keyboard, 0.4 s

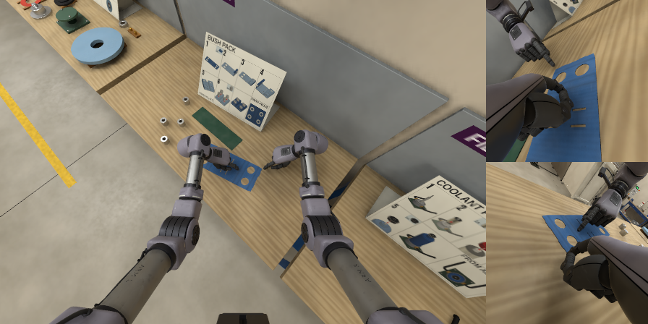R 165 813 298, 0 100 0, -100 0 -2, 0, tips 33 78 95, 26 110 122, 5 40 64, -11 37 58, -27 36 54. L -89 825 296, 5 100 0, -100 5 -1, 0, tips 33 -78 95, 27 -111 121, 5 -40 64, -11 -37 58, -27 -36 54. Base. Head 0 69. Camera 831, 0 93 36, 100 0 0

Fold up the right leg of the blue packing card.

R> a8 r2 s6 j1 L> a1 r10 index 0 3 0
